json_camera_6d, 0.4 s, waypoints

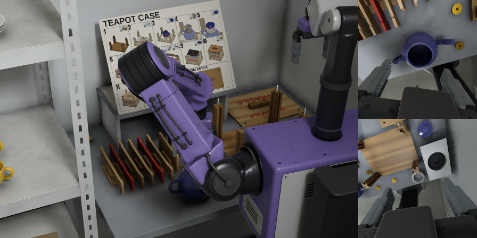R 399 -189 1766, -1 84 54, 95 -16 26, 94. L 42 93 1657, -1 84 54, 100 5 -6, 94. Base. Camera 1133, 1 -84 -54
{"right": {"position": [0.399, -0.189, 1.766], "rotation": [-0.301, -0.518, 0.800, 0.954, -0.157, 0.257], "gripper": 0.094}, "left": {"position": [0.042, 0.093, 1.657], "rotation": [0.080, -0.538, 0.839, 0.997, 0.050, -0.063], "gripper": 0.094}, "base": [0.000, 0.000, 0.000]}

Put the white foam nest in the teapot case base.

{"right": {"position": [0.398, -0.190, 1.765], "rotation": [-0.300, -0.519, 0.800, 0.954, -0.157, 0.256], "gripper": 0.094}, "left": {"position": [0.040, 0.094, 1.656], "rotation": [0.080, -0.539, 0.839, 0.997, 0.049, -0.064], "gripper": 0.094}, "base": [0.000, 0.000, -0.020]}
